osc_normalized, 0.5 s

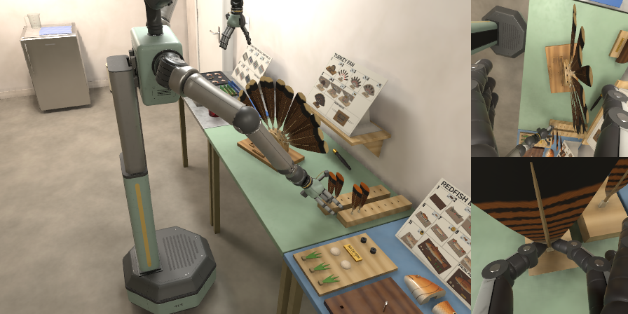R 675 -519 65, 74 -9 -67, -9 -100 4, 5, tips 0 -13 144, 23 88 141, 0 10 146, -23 79 144. L 480 198 563, 0 0 -100, 99 16 0, 126, tips 0 76 145, 23 -74 147, 0 -74 147, -23 -74 147. Base. Camera -143 -1616 1120, 28 79 -54, 95 -32 1

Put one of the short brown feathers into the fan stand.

[-0.063, 0.039, 0.153, 0.000, 0.000, 0.000, 1.00, 0.000, 0.000, 0.000, 0.000, 0.000, 0.000, 0.000, 0.000, 0.000, 0.000, 0.000, 0.000, 0.000, 0.000, 0.000, 0.000, 0.000, 0.000, -1.00, 0.000, 0.000, 0.000, 0.000, 0.000, 0.000, 0.000, 0.000, 0.000, 0.000, 0.000, 0.000, 0.000, 0.000, 0.000]
